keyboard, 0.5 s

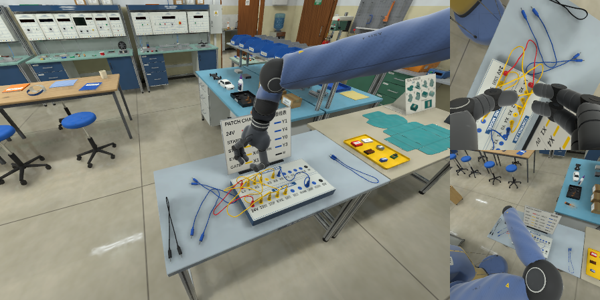R 90 505 542, -15 99 -2, -69 -9 71, 21, tips 0 -22 158, 15 21 160, -15 21 160. Base. Head -2 38. Camera 752, 0 62 78, 100 0 0

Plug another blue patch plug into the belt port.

> a50 f14 s33 i10 q29 l5 x1
